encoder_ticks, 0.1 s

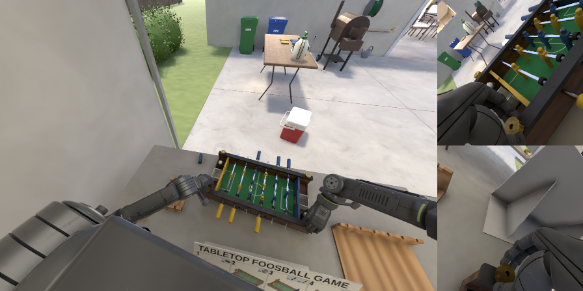R joints 78 41 -123 78 120 -74 -140, 397 -260 101, 0 0 -100, -96 27 0, 20, tips 13 19 104, 20 51 106, 5 53 106, -8 33 55, -18 33 50. L joints -9 39 -27 122 9 -61 32, 386 187 101, 0 1 -100, -98 20 0, 18, tips 13 -24 104, 20 -53 106, 5 -55 106, -8 -34 53, -18 -33 48. Torso joints 858. Base. Camera 125 29 746, 62 24 -75, 36 -93 0
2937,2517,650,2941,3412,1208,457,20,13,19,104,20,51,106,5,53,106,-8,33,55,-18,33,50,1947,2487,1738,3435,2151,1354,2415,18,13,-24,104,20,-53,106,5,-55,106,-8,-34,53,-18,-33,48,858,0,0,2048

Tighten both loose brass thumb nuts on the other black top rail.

2919,2589,677,2958,3494,1309,606,3,14,34,100,19,42,103,4,46,102,-8,33,52,-18,33,48,2098,2667,1597,3366,2549,1548,2028,3,14,-38,100,18,-45,104,5,-47,103,-8,-34,52,-17,-33,47,858,0,0,2048
